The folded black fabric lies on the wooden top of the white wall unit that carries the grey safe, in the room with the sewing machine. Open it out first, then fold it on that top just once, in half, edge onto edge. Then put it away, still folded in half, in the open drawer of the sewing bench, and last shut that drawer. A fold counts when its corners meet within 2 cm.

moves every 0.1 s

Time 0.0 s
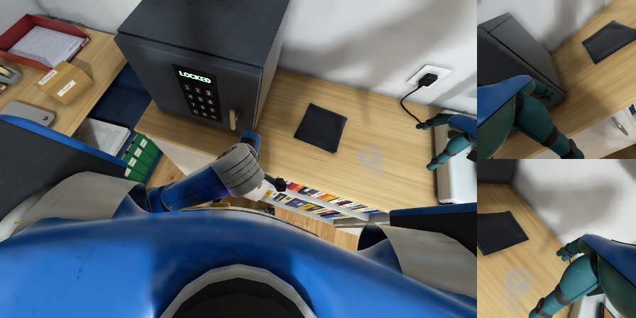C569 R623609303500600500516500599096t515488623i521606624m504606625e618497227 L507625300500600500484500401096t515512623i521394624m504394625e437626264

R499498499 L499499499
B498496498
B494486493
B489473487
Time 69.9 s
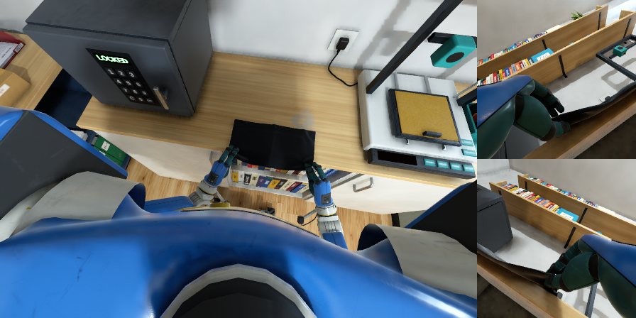C569 R561654304476522594494403522000t515538626i521551626m504550625e566617193 L496655316551523583488597481018t515470624i521437626m504436625e406617252

Lt500494500i500506500m500505500
Li500506500m500505500
Lt500495500i500506500m500506500
Lt500495500i500506500m500505500
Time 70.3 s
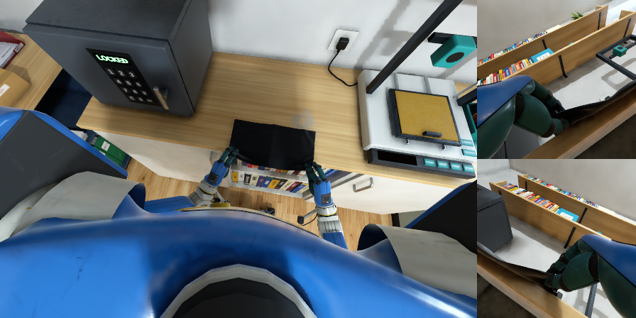C569 R561654304476522594494403522000t515538626i521551626m504550625e566617193 L496655316551523583488597481006t515464625i521443626m504442626e406617252

Lt500495500i500507500m500506500
Lt500495500i500507499m500506500
Lt500494500i500507498m500506500
Lt500492499m500506499
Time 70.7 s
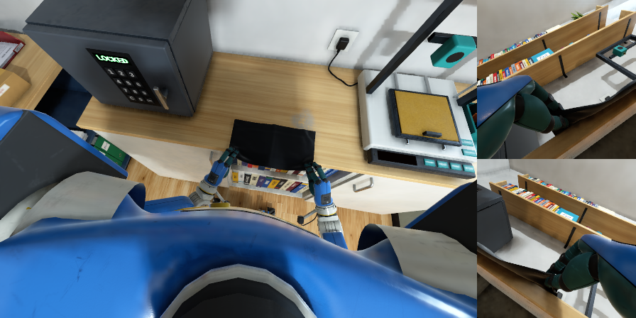C569 R561654304476522594494403522000t515538626i521551626m504550625e566617193 L496655316551523583488597481000t515462626i522448626m504448627e406617252

Lt500492497i499506498m500503498
Lt501486495i499509497m500505497
Lt502482493i498513495m501506496
hold
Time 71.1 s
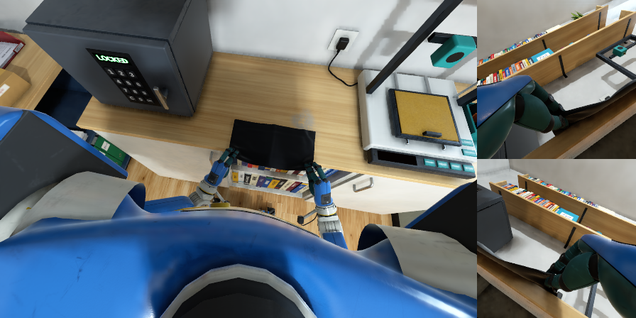C569 R561654304476522594494403522000t515538626i521551626m504550625e566617193 L496655316551523583488597481000t515462626i521450626m504449626e406617252

hold
hold
R501496501497501500500 L500496501498500501500
R501491504494501499500 L500491503495500503500
R500485508489501497500 L501484506491500506500
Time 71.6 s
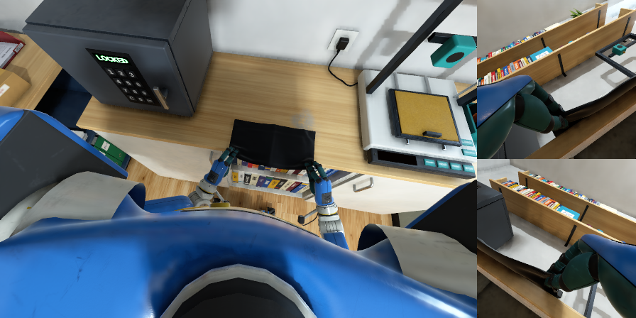C569 R562653304477526594494403526000t515538626i521551626m504549625e566616191 L496654317550526582486596478000t514462626i521450626m505449626e404616251

R500480511485501496500 L502479508487500508500
R501475513483502496500 L503475511485499509500
R502473516482502496500 L504473513484499510500
R503472518482502496500 L504472516484500510500
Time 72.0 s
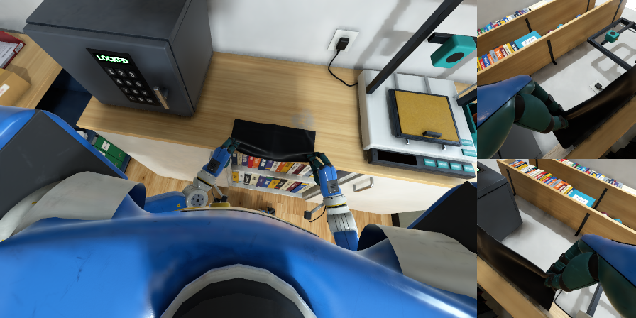C569 R562645310481548585489412547000t515538626i521551626m504549625e572610184 L497646321545549575475587458000t514462626i521450626m505449626e398612246

R503472520482502496500 L505472518485500509500e509503468
R503474519484502497500 L504473518487499508500e513506479
R503477517486501497500 L504475516489499506500e502502509
R503480516487501498500 L504478516489500506500
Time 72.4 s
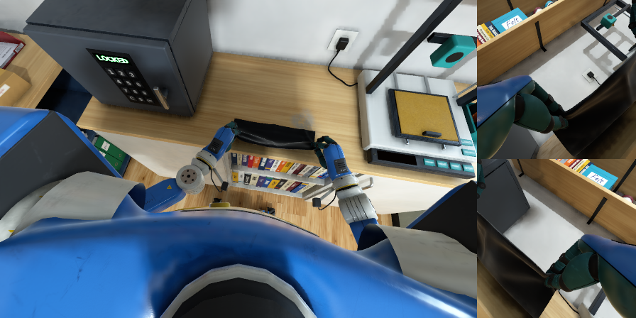C569 R563636317485567573487426566000t515538626i521551626m504549625e589606188 L498636328538566565467575443000t514462626i521450626m505449626e400613241

R503478519486501498500 L504478519487499507500
R502474523483502497500 L504475522485499509500
R503470524482502496500 L505472523483498510500
R503468524481504496500 L505469523482497510500
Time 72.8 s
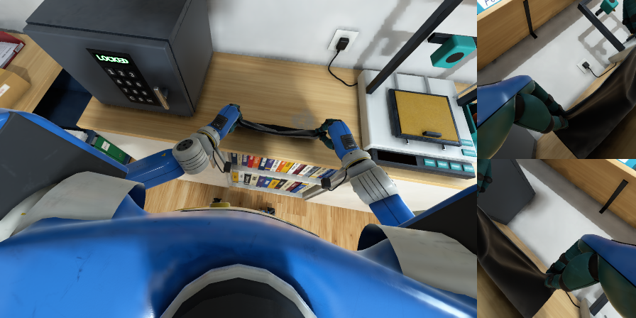C569 R564626325489582556486443581000t515538626i521551626m504549625e611599204 L499626336529581551461558429000t514462626i521450626m505449626e397609266

R504468522480505497500 L505469521482495510500
R503467521480506498500 L505468520482494509500e526488563
R503468519481506498500 L505469519483494508500t502481494e530487559
R502470519482506498500 L504469518484494508500
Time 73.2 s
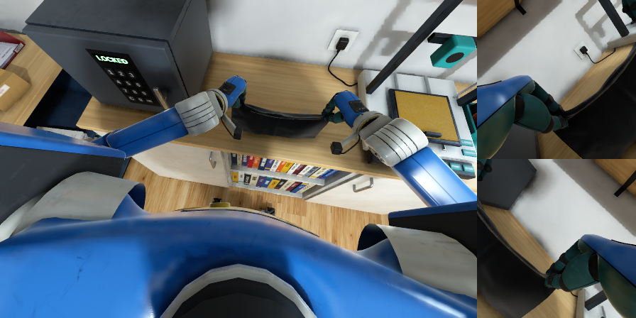C569 R566615333496594533491467594000t515538626i521551626m504549625e623591231 L501615344515594531461534415000t514462626i521450626m505449626e405605291

R502475515485505498500 L503475514486495507500
R501481511490504498500 L502481510490496505500
R500488504494502499500 L500489505494498503500
R499493500 L499494500498499501500
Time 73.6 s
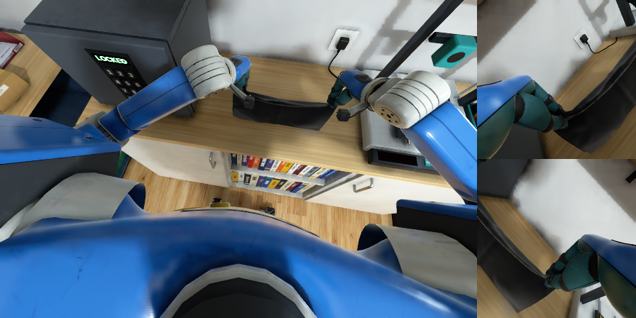C569 R566607337499598518496482598000t515538626i521551626m504549625e625587246 L501607348507598517463518409000t514462626i521450626m505449626e414600303

L499497498
hold
hold
hold
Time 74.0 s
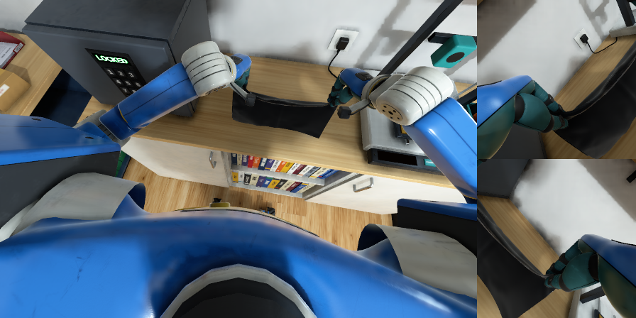C569 R567607337499599517496483598000t515538626i521551626m504549625e625586248 L501607348507598517464518409000t514462626i521450626m505449626e415600304

hold
hold
R498498498 L498498498
hold
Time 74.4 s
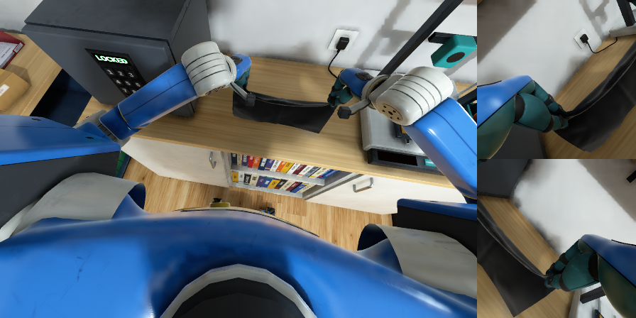C569 R566607337499599517496483598000t515538626i521551626m504549625e625586247 L501607348507598517464518409000t514462626i521450626m505449626e415600304

hold
hold
hold
hold
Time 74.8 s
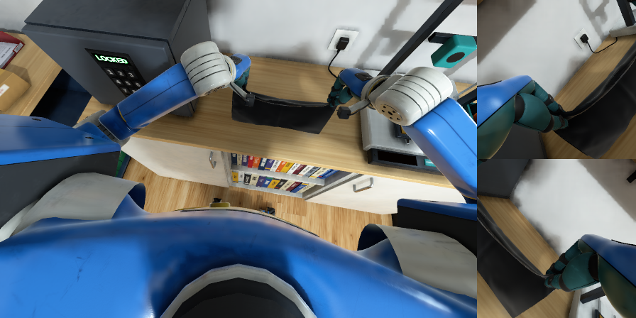C569 R566607337499599517496483598000t515538626i521551626m504549625e625586247 L501607348507598517464518409000t514462626i521450626m505449626e415600304

hold
hold
hold
hold
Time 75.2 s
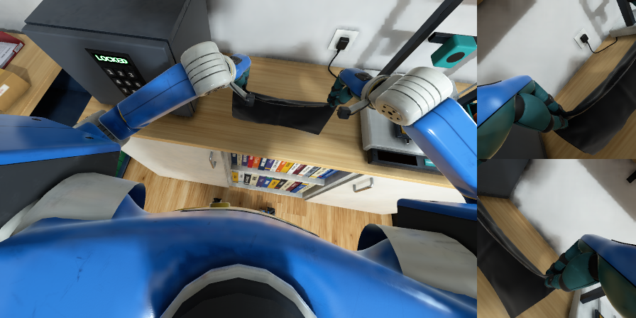C569 R566607337499598517495483598000t515538626i521551626m504549625e625586248 L501607348507598517464518409000t514462626i521450626m505449626e415600304

hold
hold
hold
hold
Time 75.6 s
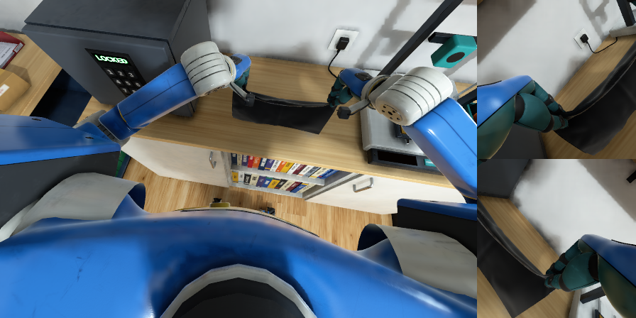C569 R566607337499598517496483598000t515538626i521551626m504549625e625586247 L501607348507598517464518409000t514462626i521450626m505449626e415600304

hold
hold
hold
hold
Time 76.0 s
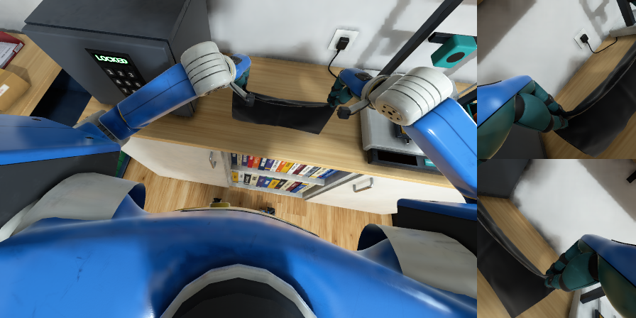C569 R566607337499599517496483598000t515538626i521551626m504549625e625586247 L501607348507598517464518409000t514462626i521450626m505449626e415600304

hold
hold
hold
hold
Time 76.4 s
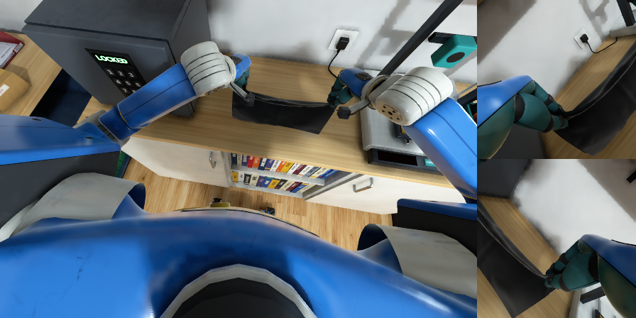C569 R566607337499599517496483598000t515538626i521551626m504549625e625586247 L501607348507598517464518409000t514462626i521450626m505449626e415600304

hold
hold
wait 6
B496496497
B489488492
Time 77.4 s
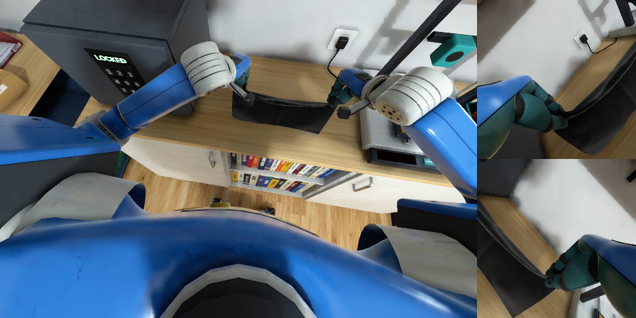C569 R567607337500599517495483598000t515538626i521551626m504549625e625586247 L502607348507598516464518409000t514462626i521450626m505449626e415600303

B480479486
R505498494 B472470481
B465463476
B460457472
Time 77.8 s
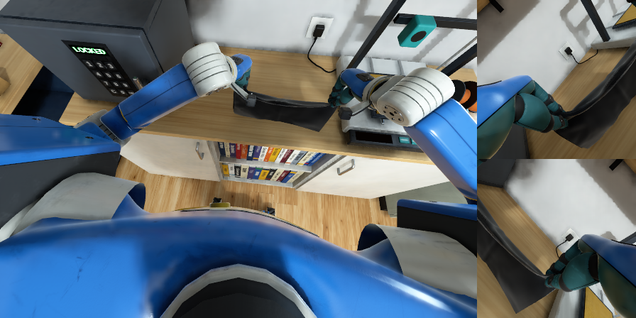C569 R568607336500599517495483598000t515538626i521551626m504549625e625586250 L503607347507598516464518409000t514462626i521450626m505449626e415600305

B457456470
B456455469
B457456469
B461460472
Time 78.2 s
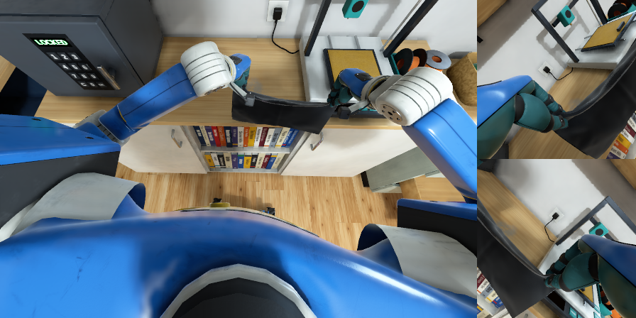C569 R566607337499598517496483598000t515538626i521551626m504549625e622587252 L501607348506598517464518409000t514462626i521450626m505449626e411600306

B466465476
B473473481
B482481487
B491490493
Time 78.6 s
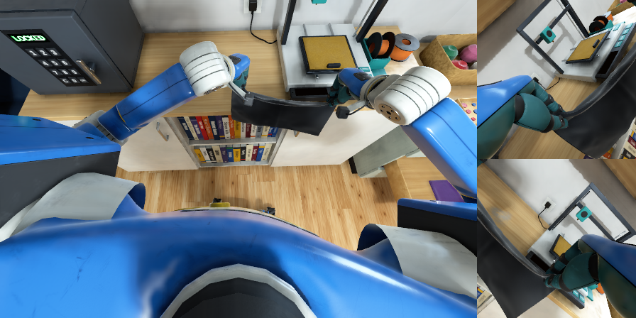C568 R565607338499598518496482598000t515538626i521551626m504549625e622587251 L500606349506598517464518409000t514462626i521450626m505449626e411600306

B499496497
B504495497
B507489495
B510482492
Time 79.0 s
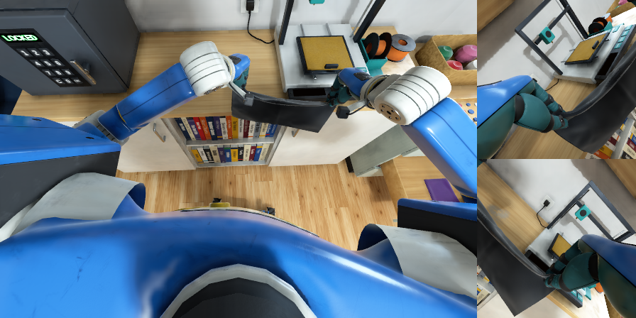C569 R567606337500599517495483598000t515538626i521551626m504549625e626587248 L502607348507598516464518409000t514462626i521450626m505449626e416600302

B512476488
B515471485
B518466483
B520462481
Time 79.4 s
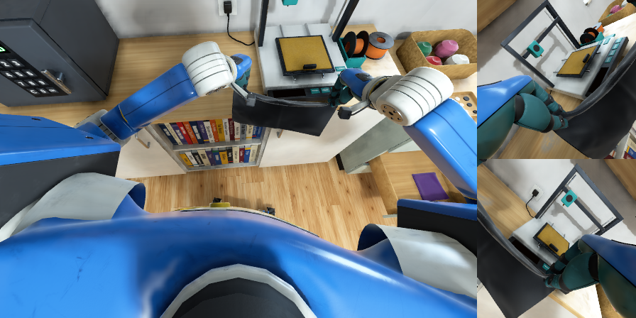C569 R567607337499598517496483598000t515538626i521551626m504549625e623586247 L502607348507598517464518409000t514462626i521450626m505449626e413600303

B522458478
B524455476
B527449474
B528446473
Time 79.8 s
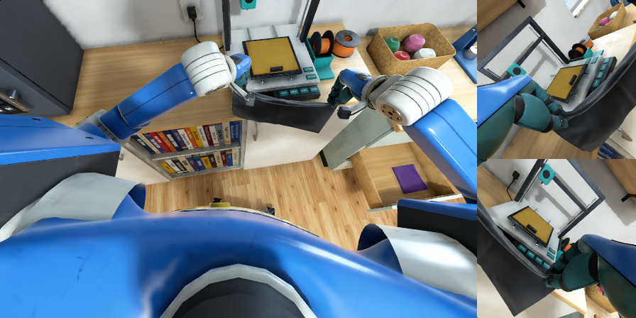C569 R567607337500599517495483598000t515538626i521551626m504549625e623586247 L502607348507598517464518409000t514462626i521450626m505449626e413600302

B529443471
B530440469
B532438468
B533435467
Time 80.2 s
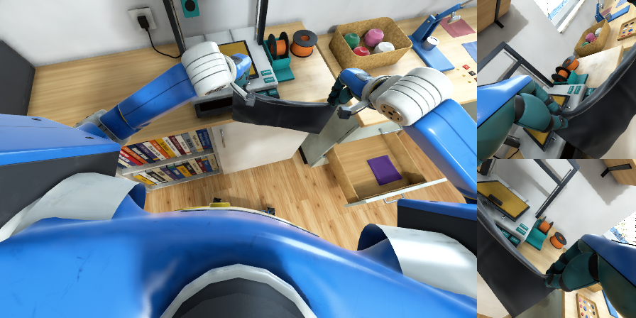C569 R567607337499598517495483598000t515538626i521551626m504549625e622586247 L502607348507598517464518409000t514462626i521450626m505449626e411600301

B533434466
B533434466
B533435466
B533435466
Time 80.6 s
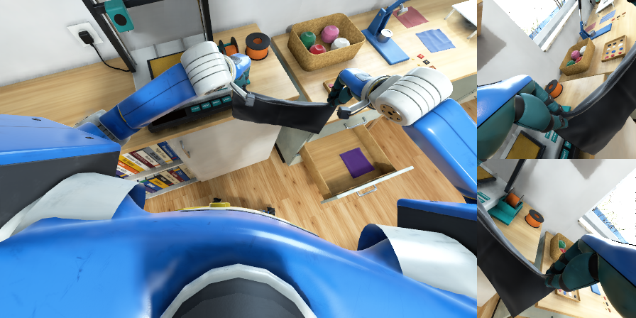C569 R566607337499599517495483598000t515538626i521551626m504549625e621586247 L501607348507598517464518409000t514462626i521450626m505449626e410600301

B533435467
B532437468
B531439468
B531440469
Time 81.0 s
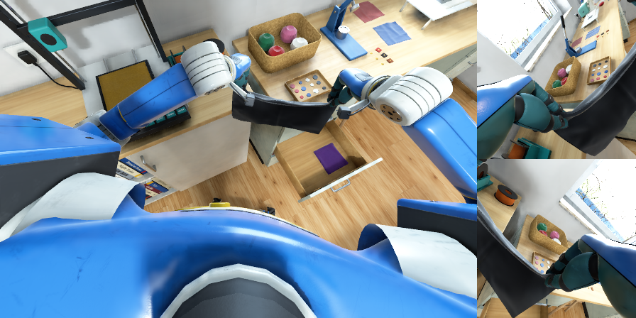C569 R566607337499599517495483598000t515538626i521551626m504549625e621586247 L501607348507598517464518409000t514462626i521450626m505449626e410600301

B529443471
B527447472
B525451474
B524454477
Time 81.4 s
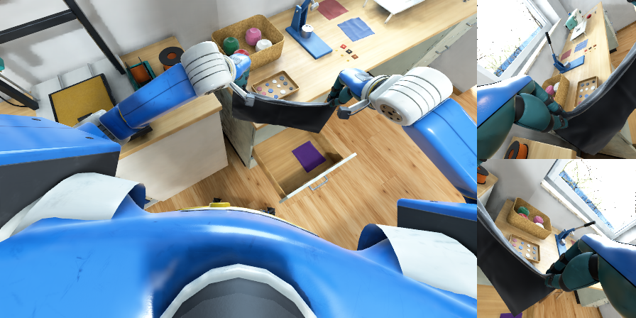C569 R566607337499599517496483598000t515538626i521551626m504549625e621586247 L501607348506598517464518409000t514462626i521450626m505449626e410600302

B522458479
B519464481
B517469483
B514473486
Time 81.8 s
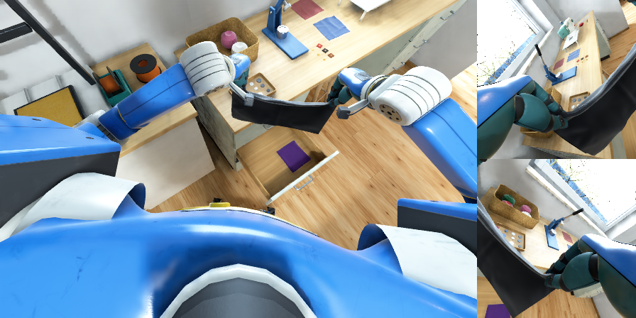C569 R566607337499599517496483598000t515538626i521551626m504549625e622587248 L500607348506598517464518409000t514462626i521450626m505449626e411600302

B511479489
B508485492
B505491495
B502496498
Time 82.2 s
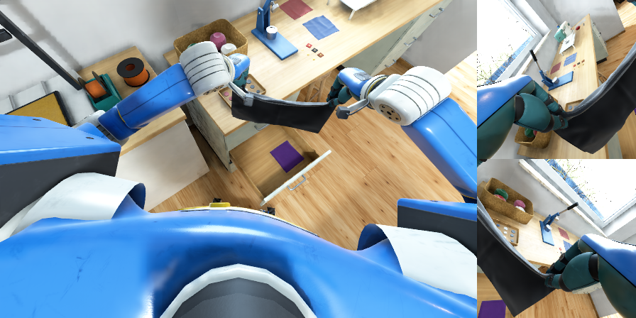C569 R565607337499599517495483598000t515538626i521551626m504549625e623587248 L500607348506598517464518409000t514462626i521450626m505449626e412600303

hold
hold
hold
hold
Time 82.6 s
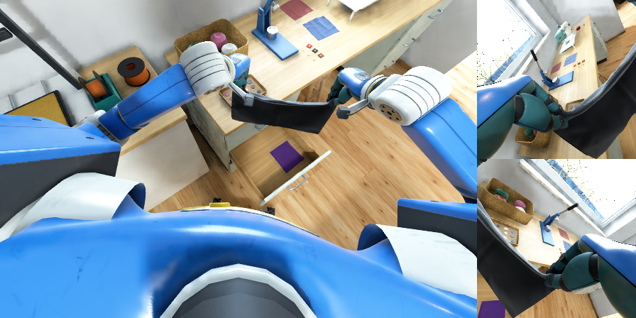C569 R566607337499598517495483598000t515538626i521551626m504549625e625587248 L501607348507598517464518409000t514462626i521450626m505449626e415600304

hold
hold
hold
hold
